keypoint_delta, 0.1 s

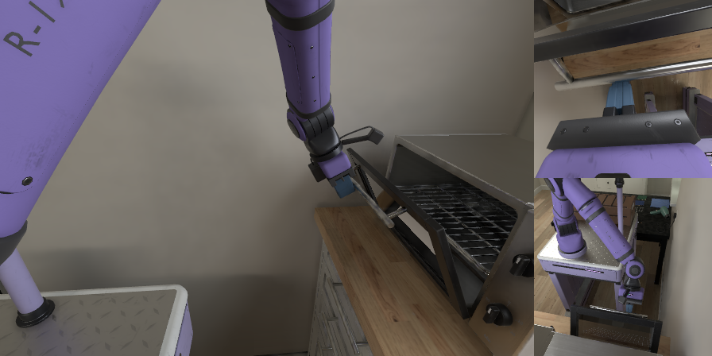R 180 272 512, 50 87 4, 8 0 -100, 0. Camera 1355, 0 43 90, 100 -1 0

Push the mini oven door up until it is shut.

R518486501489506504490506495
